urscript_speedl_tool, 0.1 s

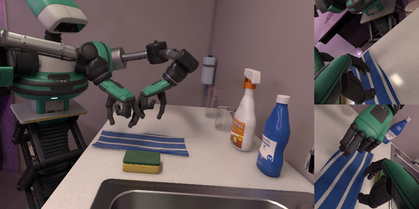R -95 219 624, -1 100 0, 100 1 -6, 42, tips 15 19 124, 24 75 125, 6 76 125, -10 40 66, -22 39 59. L -7 218 713, 0 100 0, 100 0 -6, 42, tips 15 -18 124, 24 -75 125, 6 -75 125, -10 -40 66, -21 -39 59. Camera 304, 2 24 97, 100 -7 0

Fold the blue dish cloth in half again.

speedl(in_tool([-0.014, 0.114, 0.071, 0.00, 0.00, 0.00]), a=5) # right
rq_move(143) # right
set_thumb([0.000, 0.000, 0.000]) # right
set_index([0.000, 0.000, 0.000]) # right
set_middle([0.000, 0.000, 0.000]) # right
set_ring([0.000, 0.000, 0.000]) # right
set_little([0.000, 0.000, 0.000]) # right
speedl(in_tool([-0.009, -0.062, 0.082, 0.00, 0.00, 0.00]), a=5) # left
rq_move(143) # left
set_thumb([0.000, 0.000, 0.000]) # left
set_index([0.000, 0.000, 0.000]) # left
set_middle([0.000, 0.000, 0.000]) # left
set_ring([0.000, 0.000, 0.000]) # left
set_little([0.000, 0.000, 0.000]) # left
